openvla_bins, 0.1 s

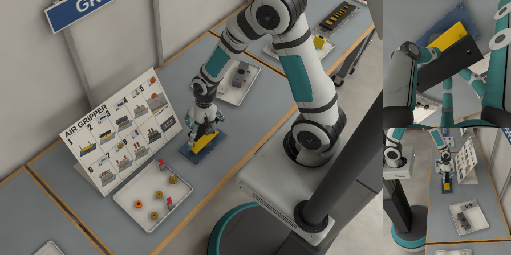R 37 2 1347, -4 59 80, -73 -57 39, 43, tips 0 -29 146, 100 -32 140, 16 24 145, -17 25 146, -89 -29 145. Base. Camera 1217, 1 -58 -81

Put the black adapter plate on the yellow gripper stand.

128 129 129 128 127 128 45 128 128 128 128 128 128 128 128 128 128 128 128 128 128 128 128 128 128
